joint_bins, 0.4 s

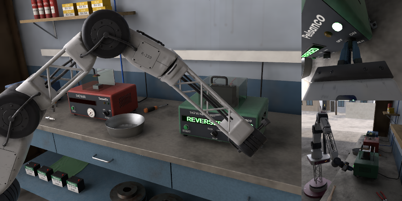R joints 4 28 19 90 89 54 83, 1004 92 916, 44 78 -44, 62 -62 -49, 9. Camera 400 -825 1466, 20 93 -32, 97 -24 -7

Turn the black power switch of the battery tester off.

125 119 135 130 139 102 80 16
